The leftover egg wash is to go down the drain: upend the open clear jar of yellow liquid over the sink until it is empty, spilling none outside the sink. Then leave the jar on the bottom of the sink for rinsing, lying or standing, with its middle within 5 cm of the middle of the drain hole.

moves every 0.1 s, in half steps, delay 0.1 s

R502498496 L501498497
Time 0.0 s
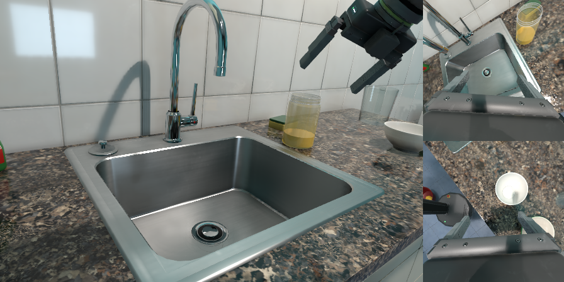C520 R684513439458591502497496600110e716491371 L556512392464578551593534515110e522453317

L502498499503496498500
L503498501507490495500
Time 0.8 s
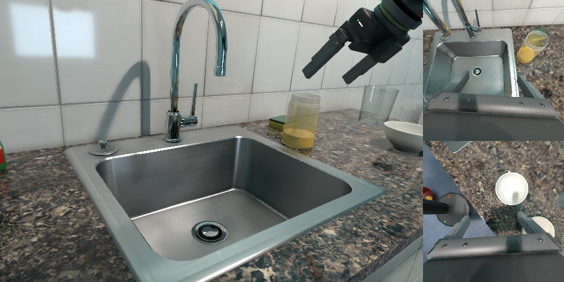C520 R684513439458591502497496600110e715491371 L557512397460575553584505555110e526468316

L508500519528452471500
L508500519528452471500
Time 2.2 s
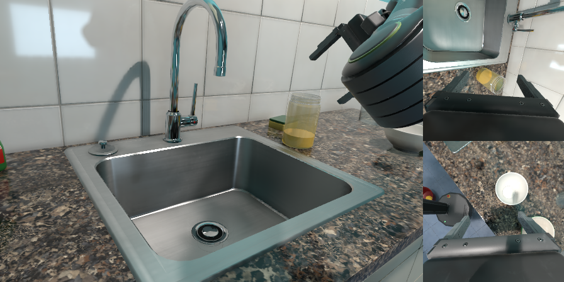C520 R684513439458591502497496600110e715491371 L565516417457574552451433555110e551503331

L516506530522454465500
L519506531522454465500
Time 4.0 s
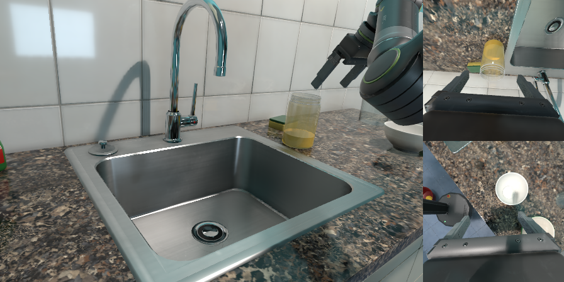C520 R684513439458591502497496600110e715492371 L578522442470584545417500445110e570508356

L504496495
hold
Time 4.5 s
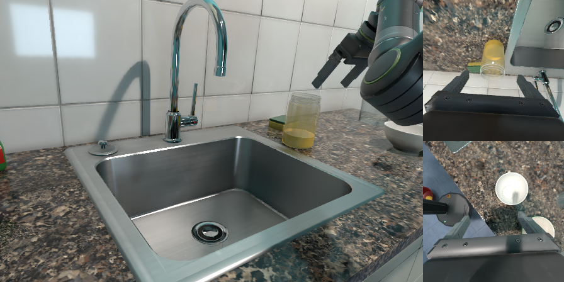C520 R684513439458591502497496600110e715492371 L578521441470584545416500445110e570508356

L491524516504500502500
L483544529508500504500
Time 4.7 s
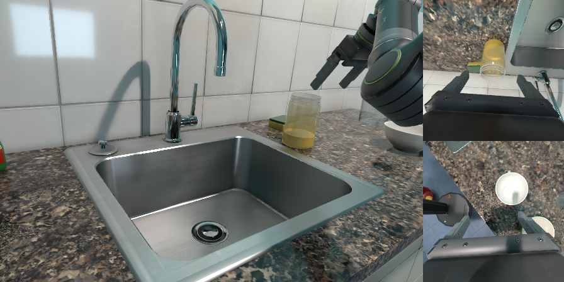C520 R684513439458591502497496600110e715492371 L577523443470583546417500445110e570509355

L477558540513498508500
L474562540514498510500
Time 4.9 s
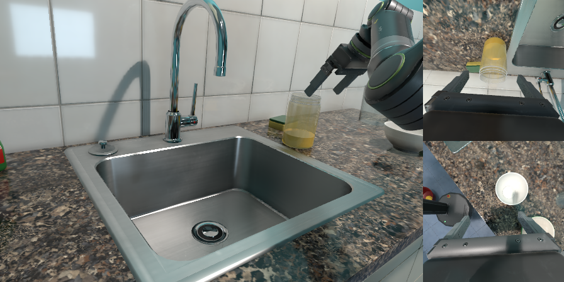C520 R684513439458591502497496600110e715492371 L575529447468581549417500445110e571510355

L475556537510500508500
L479544529
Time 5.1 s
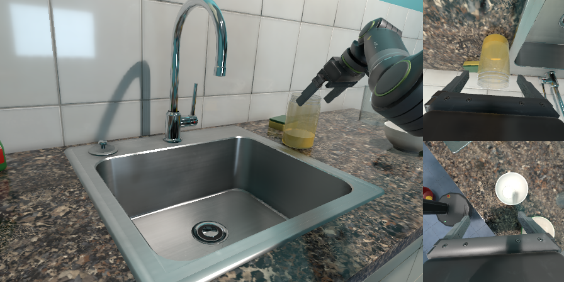C520 R684513439459591502497496600110e715492371 L572536452465578552417500444110e574511354

L484532523504502502500
L490522514
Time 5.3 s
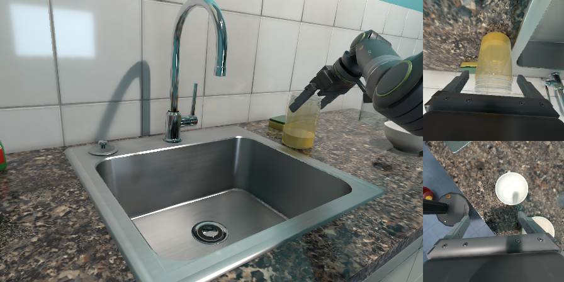C520 R684513439459591502497496600110e715492371 L570541455464577553417500444110e575511354

L496512508
L499502503500500500500
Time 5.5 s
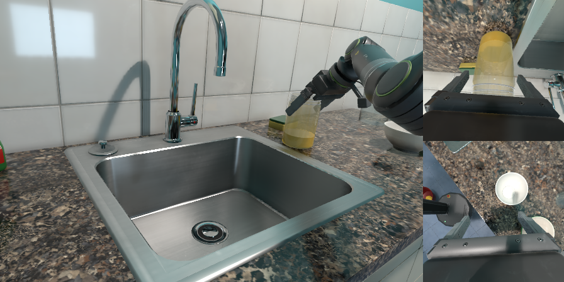C520 R684513439459591502497496600110e715492371 L569543457464576554417500445110e575511355

hold
L501498497
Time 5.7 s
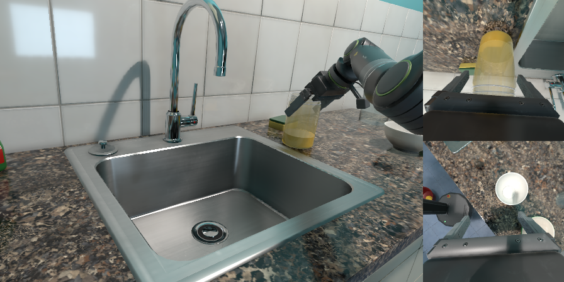C520 R684513439458591502497496600110e715492371 L568544457464576554417500445110e576511355

hold
L501498497500500500460
L502496496500500500460
L502496496500500500460
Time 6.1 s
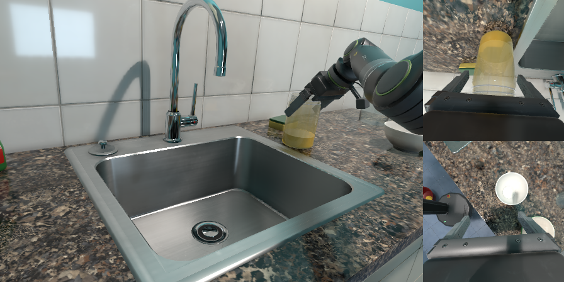C520 R684513439458591502497496600110e715492371 L568544457465576554417500445110e575511355

hold
L501498497500500500460
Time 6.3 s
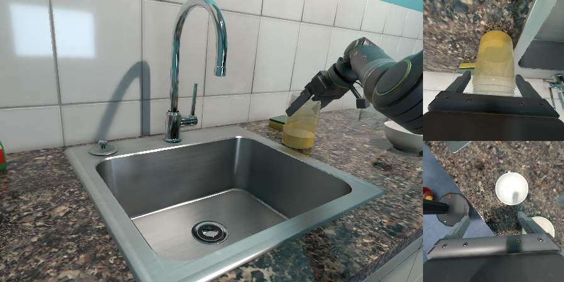C520 R684513439458591502497496600110e715492371 L568544457465577554417500445095e575511355

L502498499500500500490
L502496499500500500490
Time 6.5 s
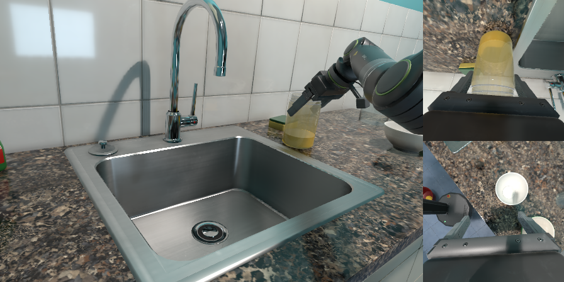C520 R684513439458591502497496600110e715492371 L568544457465577554417500445089e575511355

L502490499501500502490
L503480498
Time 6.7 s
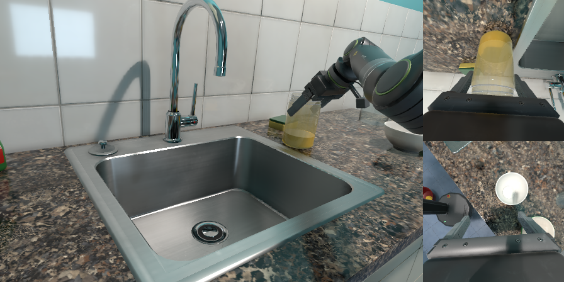C520 R684513439458591502497496600110e715492371 L568544457465577554417500445088e575511355

L503466498
L502458496
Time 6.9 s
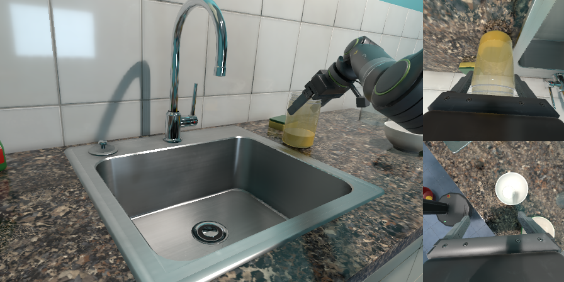C520 R684513440458591502497496600110e715492371 L568543457464576554417500445088e575511356

L502462496
L501472497
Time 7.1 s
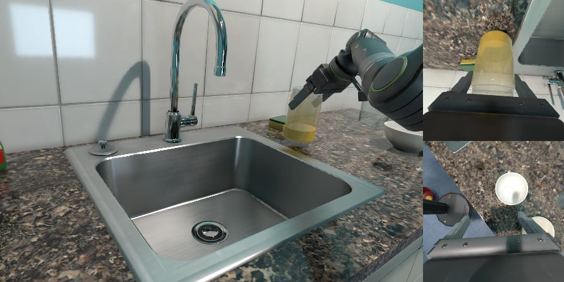C520 R684513439458591502497496600110e715492371 L568538457464576554417500445088e574510356

hold
hold
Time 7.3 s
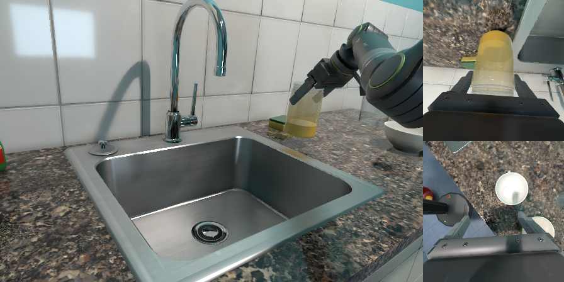C520 R684513439458591502497496600110e715492371 L568535457464576554417500445088e573509357

L502496496
hold
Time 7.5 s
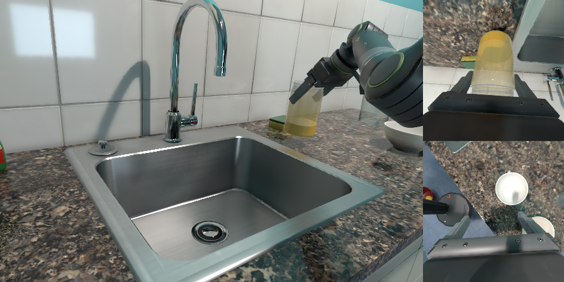C520 R684513439458591502497496600110e715492371 L568535457464576554417500445088e573509357

hold
L496494491
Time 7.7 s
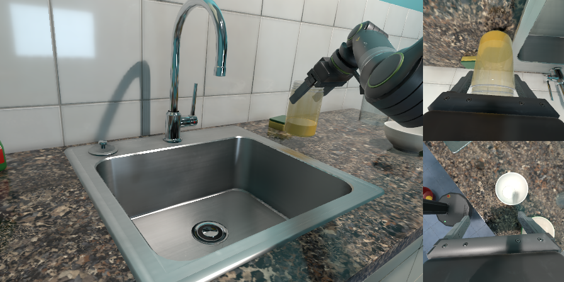C520 R684513439458591502497496600110e715492371 L568535457464576554417500445088e573509357

L488494482500498500500
L471494469
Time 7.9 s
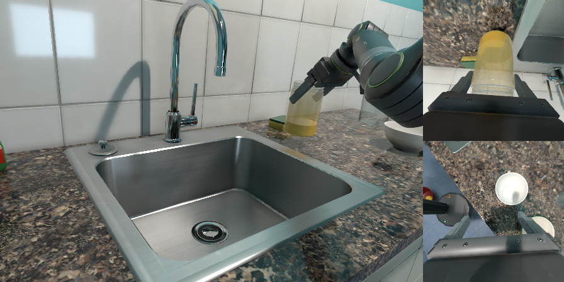C520 R684513439458591502497496600110e715492371 L568535457464576554417500445088e572509356

L457494455500498500500
L441500439500494500500
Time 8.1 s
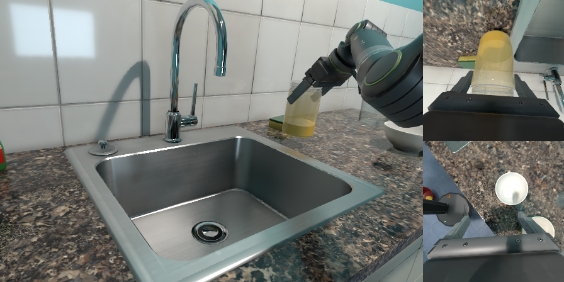C520 R684513440458591502497496600110e715492371 L565535454464576553417500444088e569508354

L430504427500490500500
L424506421500490500500
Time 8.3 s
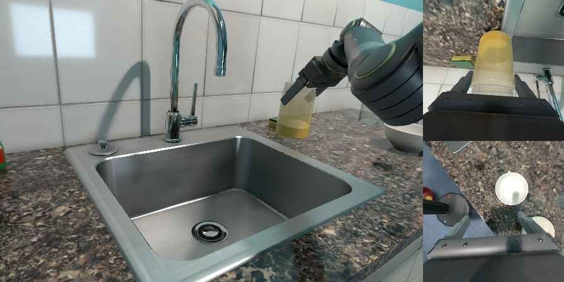C520 R684513439458591502497496600110e715492371 L558535448463577553418500442088e562507348

L423508420501488502500
L423510420499486503500
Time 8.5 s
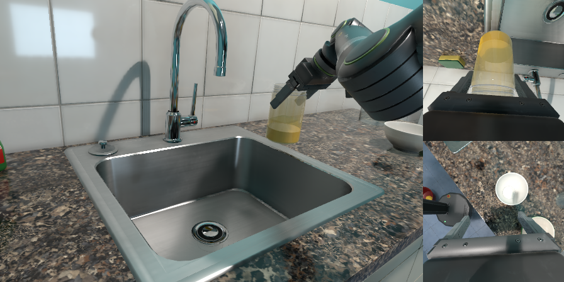C520 R684513439458591502497496600110e715492371 L549536439461577551421501439088e553503340

L423510420499488503500
L421510421499488506500
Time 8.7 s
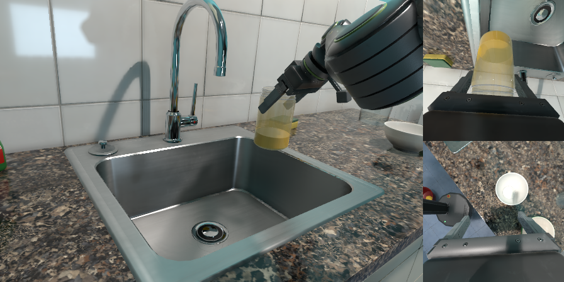C520 R684513439458591502497496600110e715492371 L540538431458577549424500435088e545498332

L420510419498488508500
L420510419496490512500
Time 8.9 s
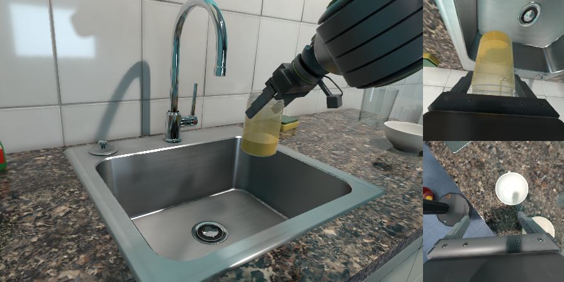C520 R684513439458591502497496600110e716492371 L531539422455576547427499432088e539491325

L422510418496490515500
L420508416494490519500
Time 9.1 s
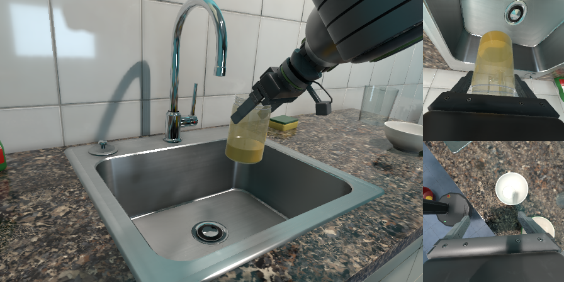C520 R684513439458591502497496600110e716492371 L522541414450574544430495429088e535485318

L419506418490492524500
L418506416484494533500
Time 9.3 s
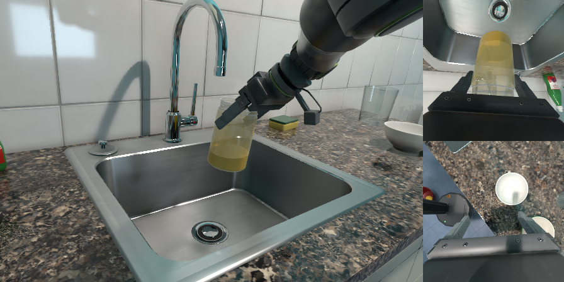C520 R684513439458591502497496600110e716492371 L512542405443572541433489427088e532480313

L420504416477494540500
L430500427466492543500
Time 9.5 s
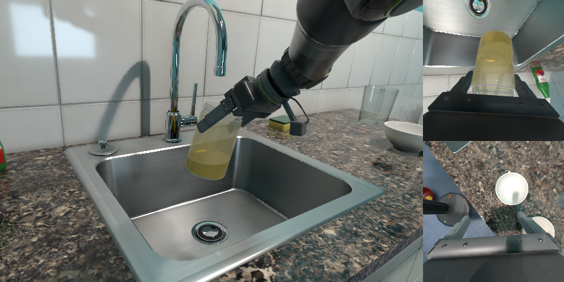C520 R684513439458591502497496600110e716491371 L503543396434566536437477426088e531478309

L444498439459490543500
L463496457455490541500
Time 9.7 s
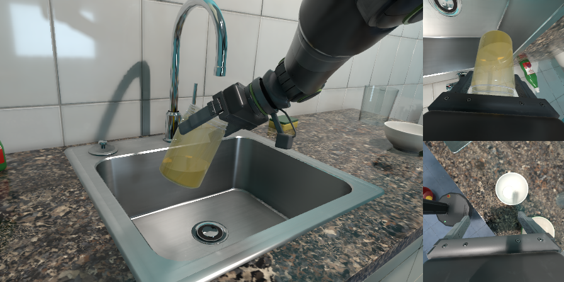C520 R684512439458591502497496600110e716491371 L494544388423558526444458429088e533480307

L479494473453488537500
L491494484451488531500
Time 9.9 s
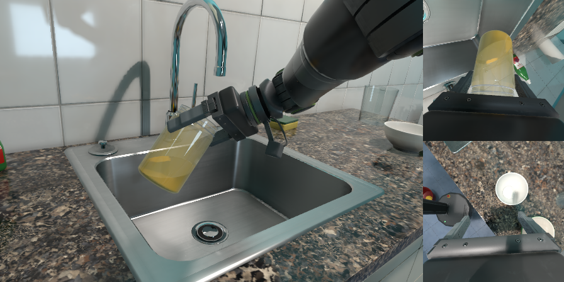C520 R684513439459591502497496600110e716491371 L489544383414548514455438435088e536486308

L502494492452490526500
L504494495456492521500
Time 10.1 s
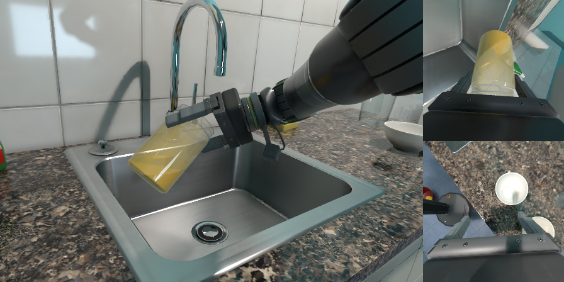C520 R684513439459591502497496600110e716491371 L487543381408538502467422447088e541493312

L505494497461492517500
L504494495461492514500
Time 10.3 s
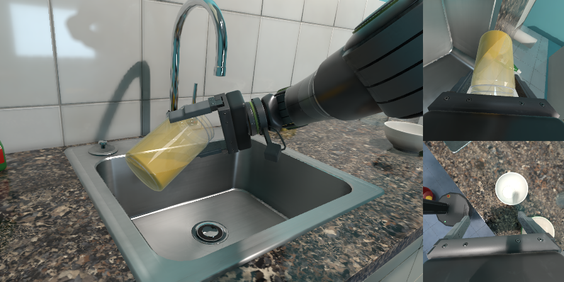C520 R684513440459591502497496600110e716491371 L487543381405530493475412460088e545498317

L504494495460494513500
L503494498459496511500
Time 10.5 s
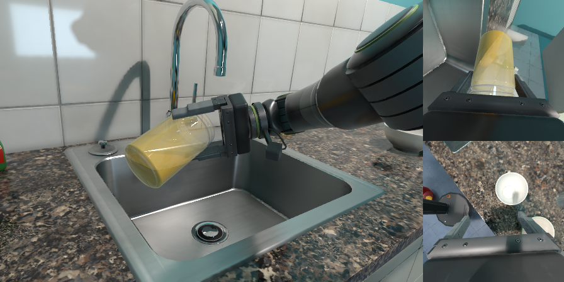C520 R684513439459591502497496600110e716492371 L487543381404523486482405473088e548501321

L503494498459498511500
L503494498459500511500
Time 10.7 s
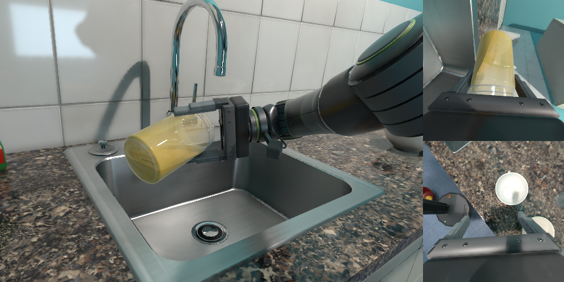C520 R684513439459591502497496600110e716492371 L487542381403516481486402488088e551504324

L502492496458500510500
L502494496458500510500
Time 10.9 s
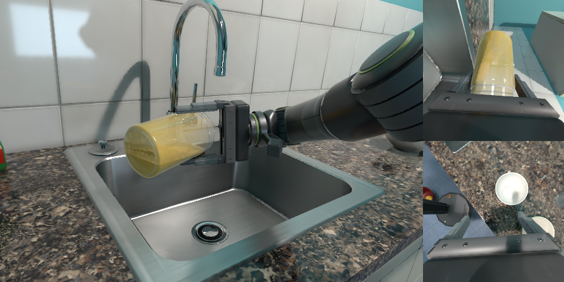C520 R684513439459591502497496600110e716492371 L487542381403508479491401504088e553505326

L502494496459500511500
L503494498461498510500
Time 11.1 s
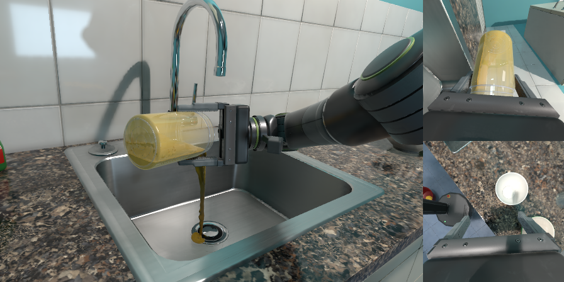C520 R684513439459591502497496600110e716492371 L487542380402501478495402520088e555507328

L503494498460498508500
L503494498460496508500
